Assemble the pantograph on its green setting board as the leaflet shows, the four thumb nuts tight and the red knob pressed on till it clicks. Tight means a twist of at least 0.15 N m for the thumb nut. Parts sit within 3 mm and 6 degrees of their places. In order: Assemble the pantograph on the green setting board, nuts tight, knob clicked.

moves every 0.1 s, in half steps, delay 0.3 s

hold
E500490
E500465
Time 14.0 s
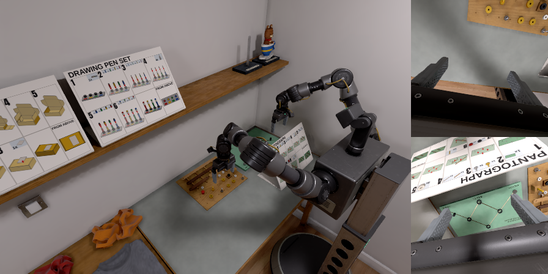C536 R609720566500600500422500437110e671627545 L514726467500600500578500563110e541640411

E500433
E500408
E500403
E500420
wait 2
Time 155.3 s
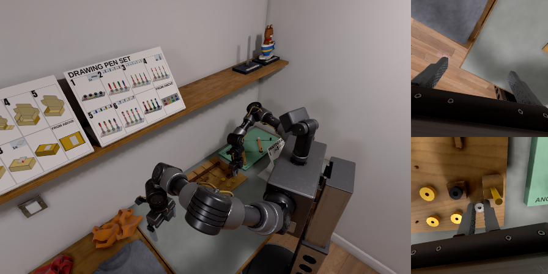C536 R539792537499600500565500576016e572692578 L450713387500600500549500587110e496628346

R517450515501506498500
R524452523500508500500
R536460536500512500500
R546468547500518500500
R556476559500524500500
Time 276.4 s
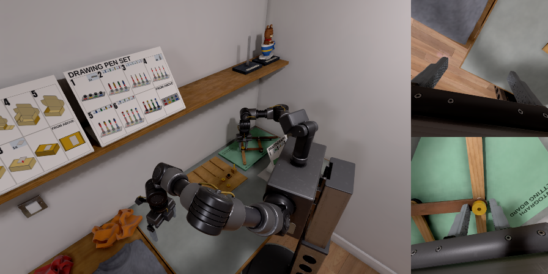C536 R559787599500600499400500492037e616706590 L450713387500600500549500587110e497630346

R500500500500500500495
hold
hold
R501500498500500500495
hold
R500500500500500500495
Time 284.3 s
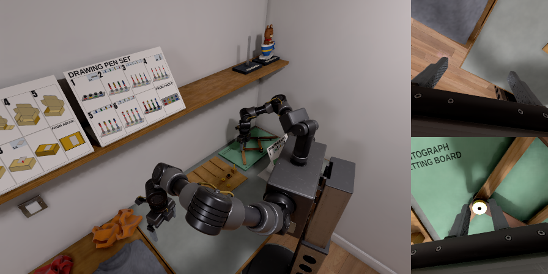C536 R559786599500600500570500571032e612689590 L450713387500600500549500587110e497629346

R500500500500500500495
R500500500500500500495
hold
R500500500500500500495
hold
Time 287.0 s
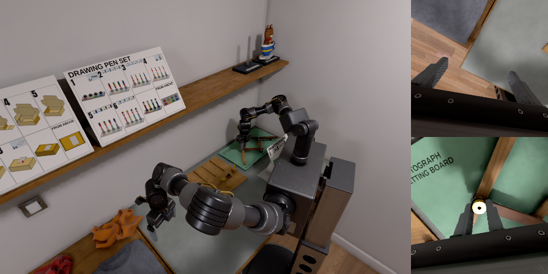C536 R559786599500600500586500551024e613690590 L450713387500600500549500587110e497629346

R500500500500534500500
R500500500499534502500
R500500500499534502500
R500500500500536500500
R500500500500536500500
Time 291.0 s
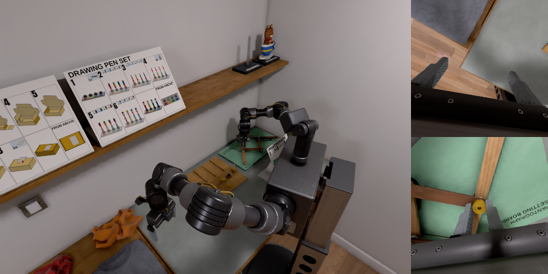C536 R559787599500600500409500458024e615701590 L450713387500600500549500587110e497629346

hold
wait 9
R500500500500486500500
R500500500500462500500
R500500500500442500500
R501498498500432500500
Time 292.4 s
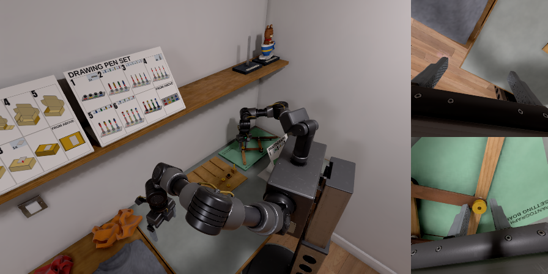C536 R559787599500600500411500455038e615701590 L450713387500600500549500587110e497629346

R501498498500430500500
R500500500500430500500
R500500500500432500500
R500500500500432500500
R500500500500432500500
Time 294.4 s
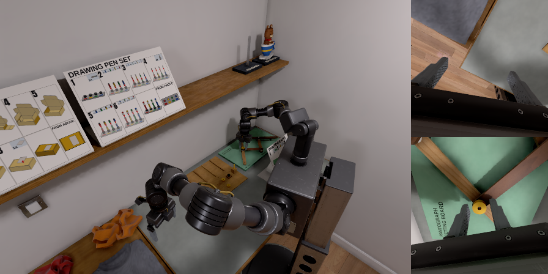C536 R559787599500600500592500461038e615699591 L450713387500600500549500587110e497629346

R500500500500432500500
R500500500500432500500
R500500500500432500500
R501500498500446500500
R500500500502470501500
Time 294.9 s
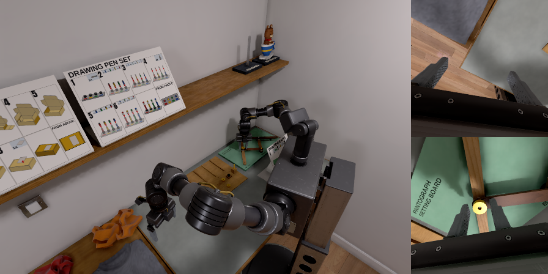C536 R559787599500600500598500519038e615698591 L450713387500600500549500587110e497629346

R502498501501490503500
hold
R500500500
R498500499
hold
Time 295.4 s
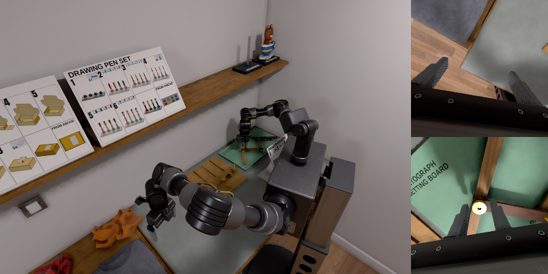C536 R559787599499600500591501542038e616698591 L450713387500600500549500587110e497629346

hold
hold
R500500500500500500495
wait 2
R500500500500500500495
hold
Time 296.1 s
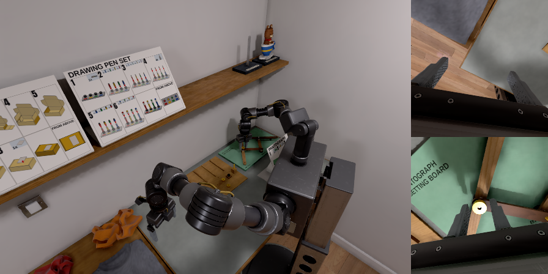C536 R559787599499600500591501542033e616698591 L450713387500600500549500587110e497629346

R500500500500500500495
hold
R500500500500500500495
hold
R500500500500500500495
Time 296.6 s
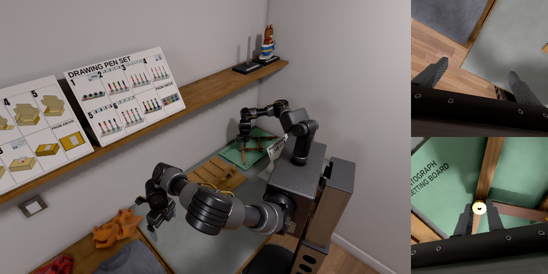C536 R559787599499600500591501542024e616698591 L450713387500600500549500587110e497629346

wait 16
R500500500500518500500
R500500500500550500500
R500500500500576500500
R500500500500586500500
R501500498498588499500
R501500498498590499500
R501500498500590500500
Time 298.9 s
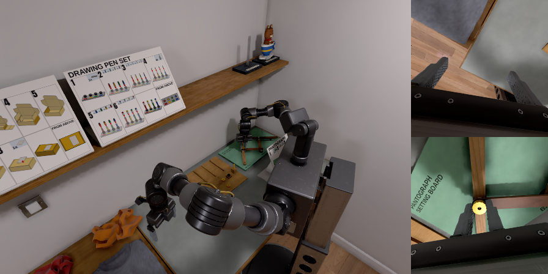C536 R559787599499600501600501501024e616699591 L450713387500600500549500587110e497629346

R500500500500588500500
R502500501500588500500
R502500501498590499500
R500500500500590500500
R500500500500590500500
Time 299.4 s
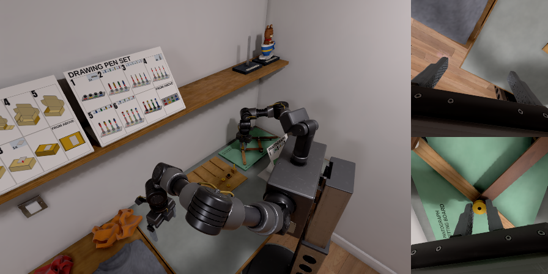C536 R559787599500600501574501433024e616701590 L450713387500600500549500587110e497629346

R500500500500588500500
R500500500500588500500
R500500500500588500500
R500500500500588500500
R500500500500588500500
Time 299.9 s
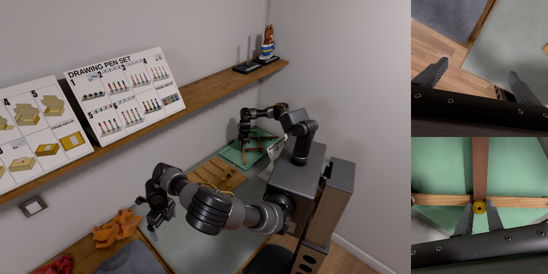C536 R559787599500600500509500400024e616703590 L450713387500600500549500587110e497629346

R500500500500588500500
R500500500500590500500
R500500500499590502500
R500500500499590502500
R500500500500570500500
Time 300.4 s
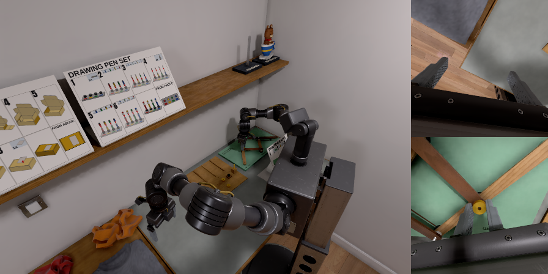C536 R559787599501600500439501421024e616705590 L450713387500600500549500587110e497629346

R500500500500538500500
hold
hold
hold
R500500500500500500514
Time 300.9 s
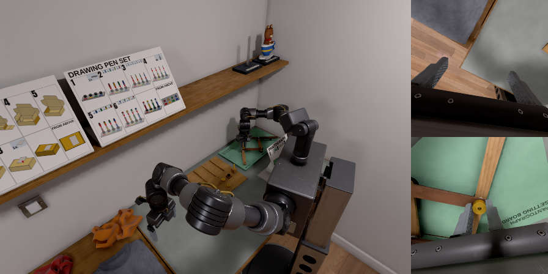C536 R559787599500600500409500458024e616706590 L450713387500600500549500587110e497629346

hold
hold
hold
hold
hold
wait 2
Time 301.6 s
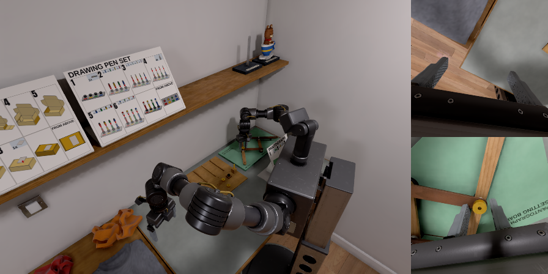C536 R559787599500600500409500458038e616706590 L450713387500600500549500587110e497629346

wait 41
R500500500500516500500e499490502
R500500500500532500500e499482502
R500498500500542500500e499480502
R501498498500544500500
R500500500500542500500
R501502503500530500500e501516498
hold
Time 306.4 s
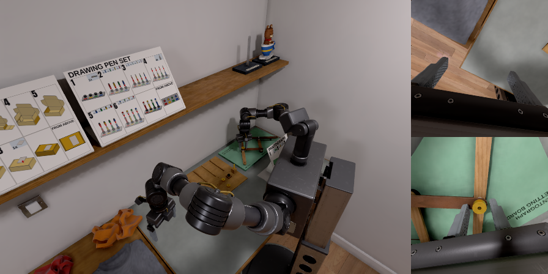C536 R559787599500600500402500481038e616703590 L450713387500600500549500587110e497629346

hold
hold
hold
R499498497500500500495
hold
R500500500
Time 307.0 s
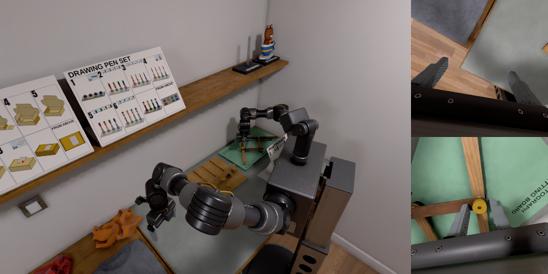C536 R559787599500600500400500494038e616705590 L450713387500600500549500587110e497629346

R502500501500500500495
hold
R500500500500500500495
hold
R500500500500500500495
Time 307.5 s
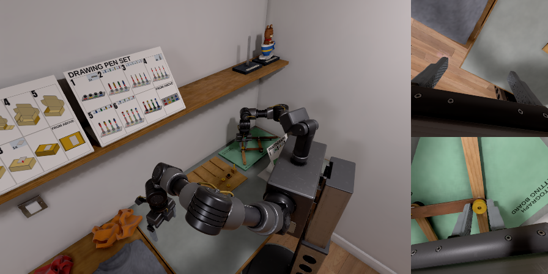C536 R559787599500600500400500494028e616705590 L450713387500600500549500587110e497629346

hold
R500500500500500500495
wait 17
R499500502499502502500
hold
hold
R500500500500500500500
hold
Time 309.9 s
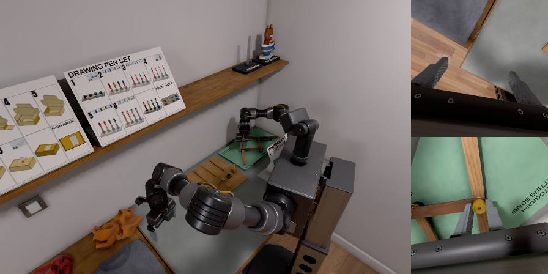C536 R559787599500600499400500495024e616705590 L450713387500600500549500587110e497629346

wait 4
R499500502
hold
R499500502500502500500
hold
hold
R500500500
hold
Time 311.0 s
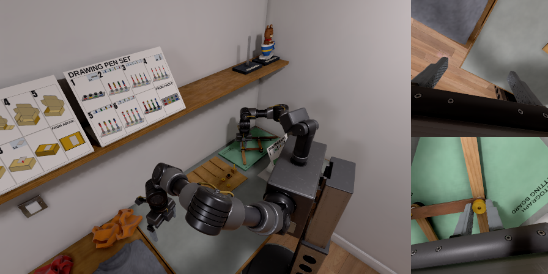C536 R559787599500600499400500496024e616705590 L450713387500600500549500587110e497629346

hold
R500500500500500500504
hold
R500500500500500500515
R500500500500500500513
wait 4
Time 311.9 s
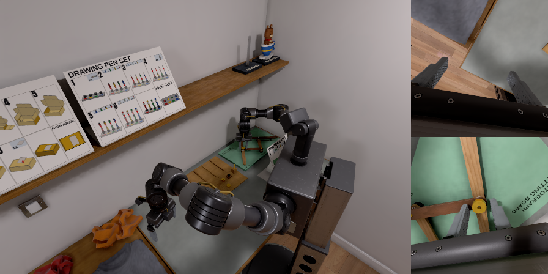C536 R559787599500600499400500496037e616705590 L450713387500600500549500587110e497629346

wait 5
R500500500500494500500
R501500498500480500500
R501500498500466500500
R501498498500458500500
R500498500500456500500
R500500500500454500500
R501500498500460500500
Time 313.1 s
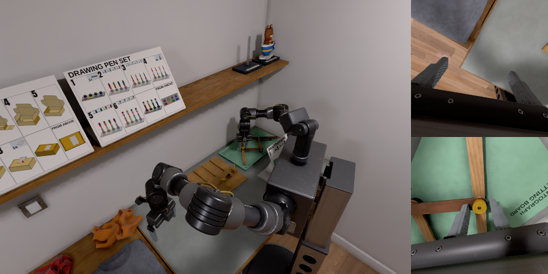C536 R559787599500600499402500481037e616705590 L450713387500600500549500587110e497629346

R499500497500476500500
hold
R500500500
R502500501500500500500
hold
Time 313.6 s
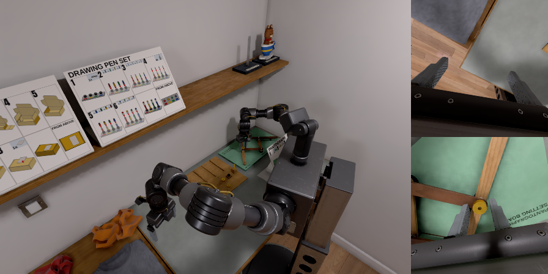C536 R559787598501600499412500453037e616705590 L450713387500600500549500587110e497629346

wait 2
R500500500500500500495
hold
R500500500500500500495
R500500500500500500495
hold
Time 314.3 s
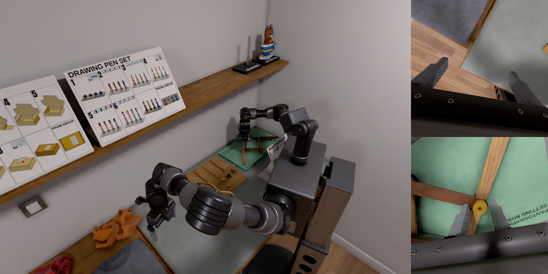C536 R559787599501600499412500453032e616705590 L450713387500600500549500587110e497629346

R500500500500500500495
hold
R501500498500500500495
hold
R500500500500500500495
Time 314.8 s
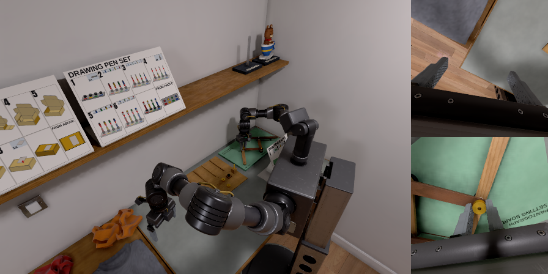C536 R559787599501600499412500453024e616705590 L450713387500600500549500587110e497629346

hold
hold
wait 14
R500500500500506500500
R500500500500528500500
R500500500500548500500
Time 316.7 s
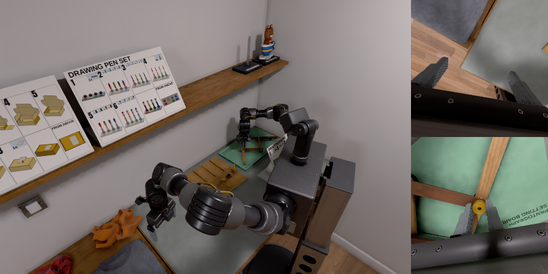C536 R559787599501600499412500453023e616705590 L450713387500600500549500587110e497629346

R500500500500554500500
R500500500500534500500
hold
hold
R500500500500500500515
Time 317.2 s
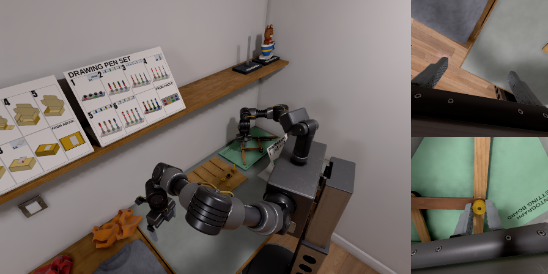C536 R559787599500600499402500481023e616706590 L450713387500600500549500587110e497629346

R500500500500500500514
hold
hold
hold
hold
hold
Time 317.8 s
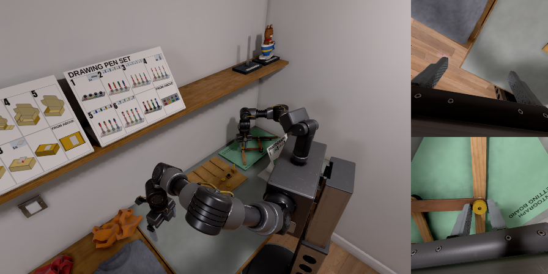C536 R559787599501600499402500482037e616706590 L450713387500600500549500587110e497629346

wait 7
R500500500500492500500
R500500500500470500500
R500500500500446500500
R500500500500434500500
R501500498500432500500
R501500498500432500500
R500498500500430500500
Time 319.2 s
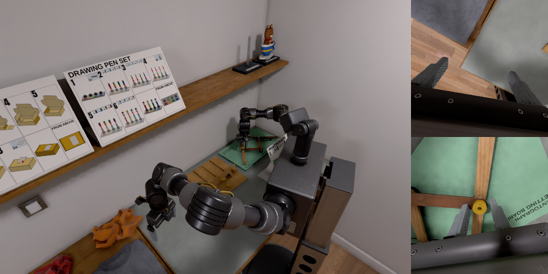C536 R559787599501600499409500459037e616705590 L450713387500600500549500587110e497629346

R500498500500430500500
R500500500500432500500
R500500500500432500500
R502500501500432500500
R500500500500432500500
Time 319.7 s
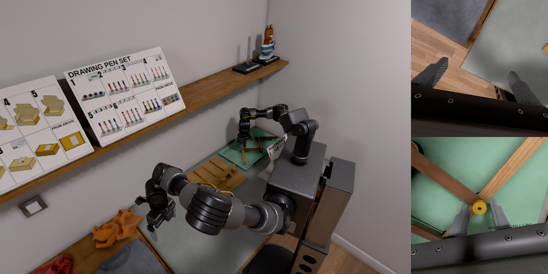C536 R559787598501600499447500415037e615705590 L450713387500600500549500587110e497629346

R500500500500432500500
R500500500502432501500
R500500500502432501500
R502500501500432500500
R500498500500432500500
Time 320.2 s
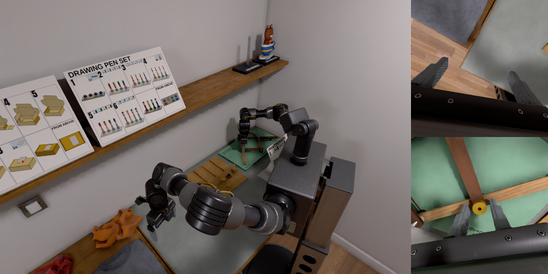C536 R559787599501600500502500400037e615704590 L450713387500600500549500587110e497629346

R500500500500432500500
R500500500500438500500
R500500500500462500500
hold
hold
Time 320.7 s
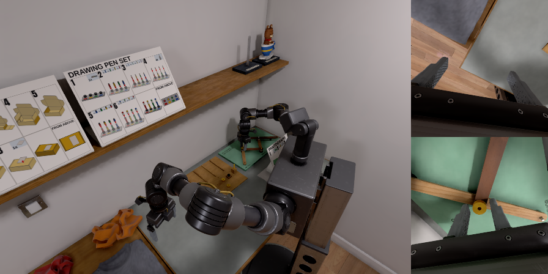C536 R559787599500600501556501417037e616704590 L450713387500600500549500587110e497629346

hold
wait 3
R500500500500500500495
hold
hold
R500500500500500500495
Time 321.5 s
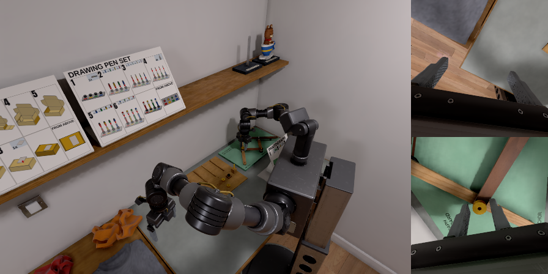C536 R559787599500600501565501424037e616704590 L450713387500600500549500587110e497629346

hold
R500500500500500500495
hold
R500500500500500500495
hold
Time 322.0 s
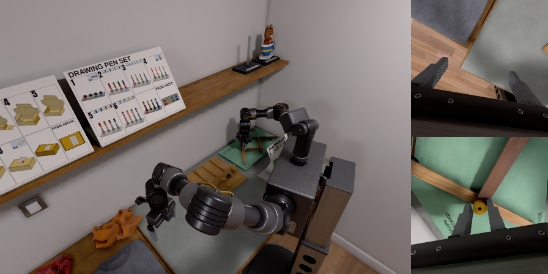C536 R559787599500600501565501424025e616704590 L450713387500600500549500587110e497629346

R500500500500500500495
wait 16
R500500500500508500500
R500500500500536500500
R500500500500564500500
R500500500500582500500
R500500500500584500500
R500500500500582500500
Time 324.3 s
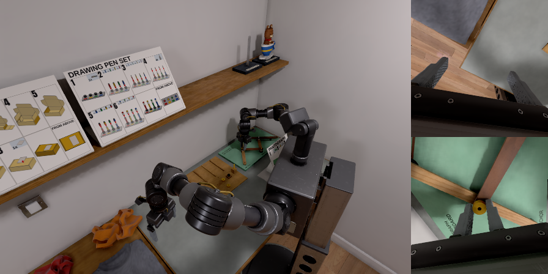C536 R559787599501600501553501415024e616704590 L450713387500600500549500587110e497629346

R500500500500582500500
R500500500500582500500
R500500500500582500500
R500500500500584500500
R500500500499584502500
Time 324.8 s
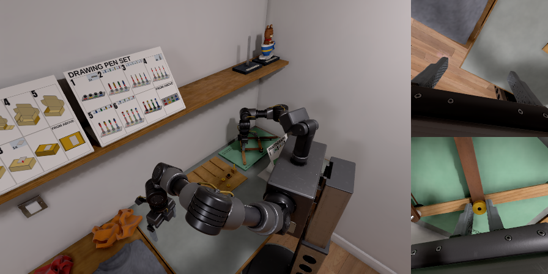C536 R559787599501600501486501401024e615706590 L450713387500600500549500587110e497629346

R500500500499582502500
R500500500499582502500
R500500500500582500500
R500500500500584500500
R500500500500574500500
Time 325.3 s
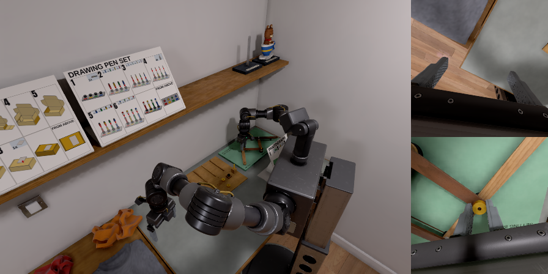C536 R559787598501600500426500433024e616706590 L450713387500600500549500587110e497629346

R500500500500546500500
R500500500500518500504
hold
hold
hold
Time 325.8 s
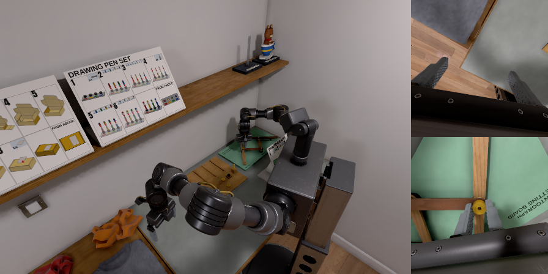C536 R559787599500600499402500481023e616706590 L450713387500600500549500587110e497629346

hold
R500500500500500500515
hold
hold
hold
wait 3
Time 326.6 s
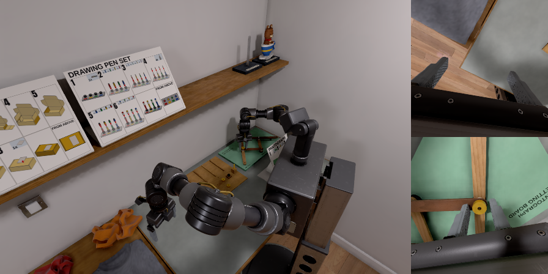C536 R559787599500600499402500482038e616706590 L450713387500600500549500587110e497629346

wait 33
R500500500500516500500e499490502
R500500500500528500500
R501500503500524500500
hold
hold
hold
R500498500500500500495
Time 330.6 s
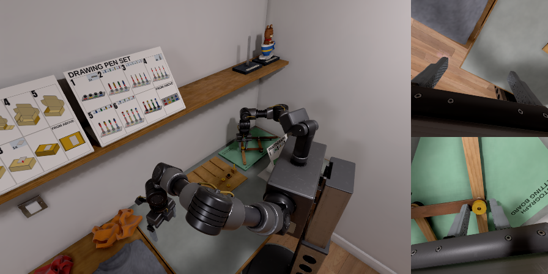C536 R559787599500600499400500495038e616705590 L450713387500600500549500587110e497629346

hold
hold
R500500500500500500495
hold
R500500500500500500495
hold
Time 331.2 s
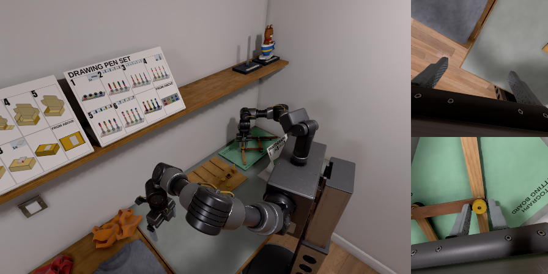C536 R559787599500600499400500495028e616705590 L450713387500600500549500587110e497629346

R501500498500500500495
hold
R501500498500500500495
hold
hold
R500500500
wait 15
R499500502499502502500
hold
hold
hold
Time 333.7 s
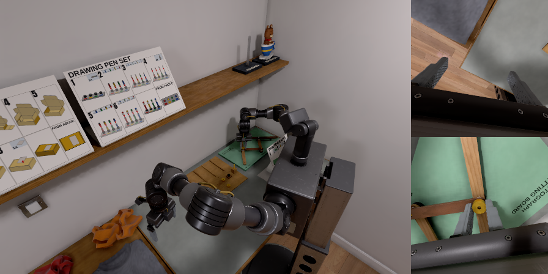C536 R559787599500600499400500495023e616705590 L450713387500600500549500587110e497629346

hold
R499500502500500500500
hold
hold
R500500500
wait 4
R500500500500500500514
hold
hold
hold
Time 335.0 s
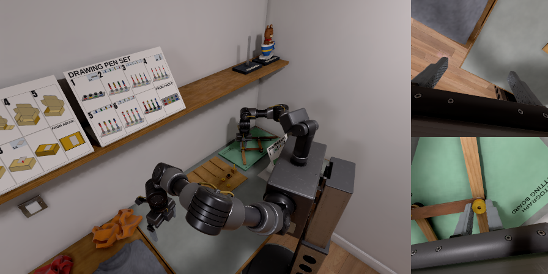C536 R559787599500600498400500496023e616705590 L450713387500600500549500587110e497629346

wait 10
R500500500500494500500
R501500498500478500500
R501500498500464500500
R501498498500456500500
R501498498500456500500
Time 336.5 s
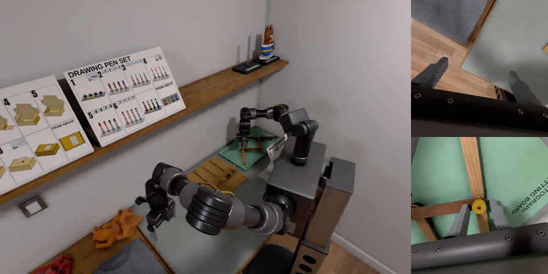C536 R559787599500600498400500493037e616705590 L450713387500600500549500587110e497629346

R501500498500456500500
R500500500500462500500
R498500499500476500500
hold
hold
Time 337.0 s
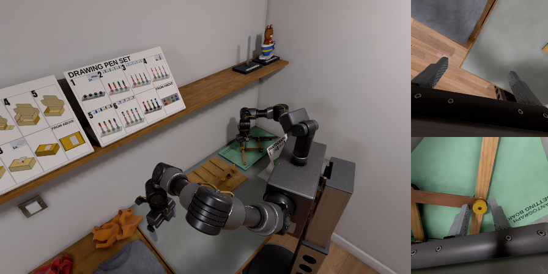C536 R559787599501600498409500458037e616705590 L450713387500600500549500587110e497629346

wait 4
R502500501500500500495
hold
hold
R500500500500500500495
hold
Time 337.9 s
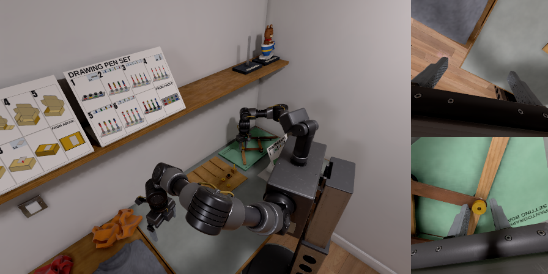C536 R559787599501600498412500452037e616705590 L450713387500600500549500587110e497629346

R500500500500500500495
hold
R500500500500500500495
hold
R500500500500500500495
